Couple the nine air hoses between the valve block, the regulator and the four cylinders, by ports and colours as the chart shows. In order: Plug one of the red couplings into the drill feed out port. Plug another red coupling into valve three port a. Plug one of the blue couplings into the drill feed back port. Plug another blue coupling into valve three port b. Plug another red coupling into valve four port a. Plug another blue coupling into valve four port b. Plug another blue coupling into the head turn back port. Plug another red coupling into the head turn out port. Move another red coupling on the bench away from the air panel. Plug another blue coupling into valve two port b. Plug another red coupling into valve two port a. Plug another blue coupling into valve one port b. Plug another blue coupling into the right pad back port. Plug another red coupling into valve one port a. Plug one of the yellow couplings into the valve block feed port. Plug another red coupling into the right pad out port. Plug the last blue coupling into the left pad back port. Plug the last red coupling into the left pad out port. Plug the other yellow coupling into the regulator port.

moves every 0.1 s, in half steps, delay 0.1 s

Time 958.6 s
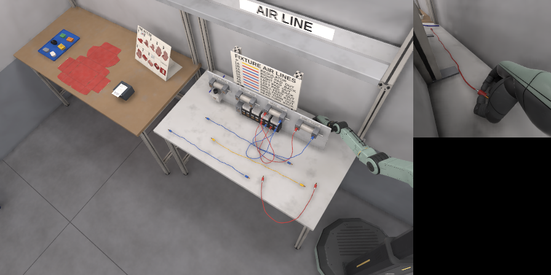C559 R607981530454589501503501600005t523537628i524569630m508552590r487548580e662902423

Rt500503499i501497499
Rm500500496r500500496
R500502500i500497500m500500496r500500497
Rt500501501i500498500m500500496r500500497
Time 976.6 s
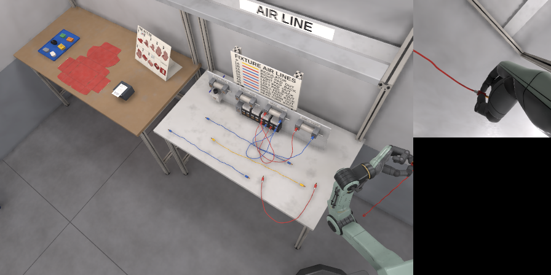C559 R648792368593493464537499593000t523541629i525566631m508555576r487552567e590874342

B452504432
B452503434
B452503434
B452503433
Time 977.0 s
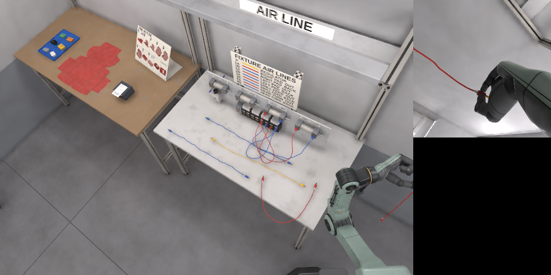C559 R649792354583493444556499583000t523541629i525566631m508555576r487552567e587874341

B453503434
B454503435
B455503437
B456503439
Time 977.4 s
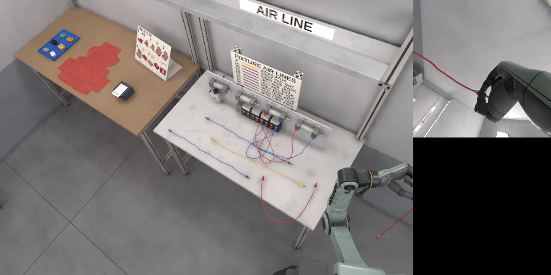C559 R646792340569493428572499570000t523541629i525566631m508555576r487552567e583874341

B458503441
B460503444
B461503446
B462502450
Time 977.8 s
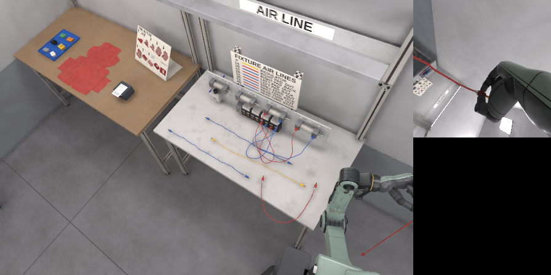C559 R643792329554493416584499555000t523541629i525566631m508555576r487552567e581874341

R500500500 B465502454
B467502456
B470502460
B472501464
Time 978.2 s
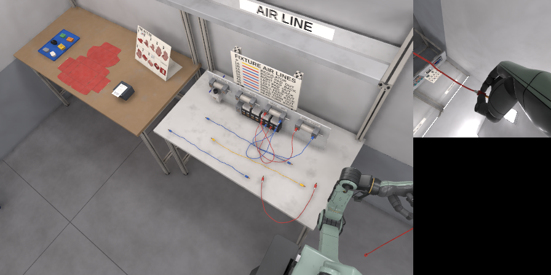C559 R638792321541493409591499541000t523541629i525566631m508555576r487552567e578874342

R502500500 B475501468
B477501471
B480501475
B484501479
